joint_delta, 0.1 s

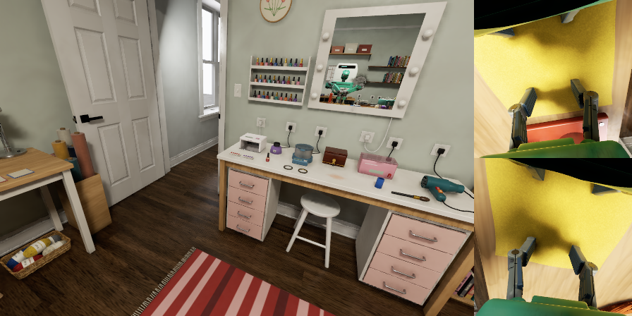R joints 99 9 60 69 -71 -67 -35, 600 -85 892, 0 1 -100, 100 -2 0, 60. L joints 106 -9 40 58 -43 -59 -46, 602 14 893, 0 0 -100, -100 2 0, 60. Torso joints 339. Base. Camera 1648 27 1353, 83 38 -40, 44 -90 5

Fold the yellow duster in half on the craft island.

R492495497489499504495499 L489497497488499501495500 B500500500
